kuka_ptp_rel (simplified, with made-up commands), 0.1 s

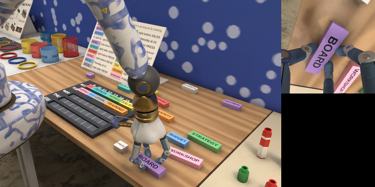R joints 64 46 11 111 -6 19 -48, 338 -348 24, 12 0 -99, 99 -4 12, 33, tips 0 -30 147, 18 12 146, -18 12 147. Torso joints 565. Base. Camera -108 -722 514, 66 61 -44, 68 -73 1

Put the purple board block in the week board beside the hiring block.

PTP_REL {A1 0.16, A2 -1.24, A3 0.28, A4 0.37, A5 0.17, A6 0.87, A7 0.02}
GRIP(17.8)
